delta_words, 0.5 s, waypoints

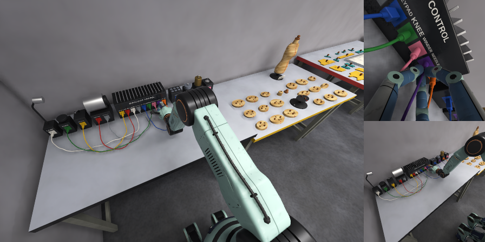R -141 633 702, -40 19 90, 74 -50 44, 5, tips 0 -10 149, 6 5 146, -13 0 149. Base. Camera 681, 0 75 67, 100 0 0

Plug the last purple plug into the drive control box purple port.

R left 1 down 1 away 5 tipaway 0 close 4t500503496i504494501m507506497 B500500500
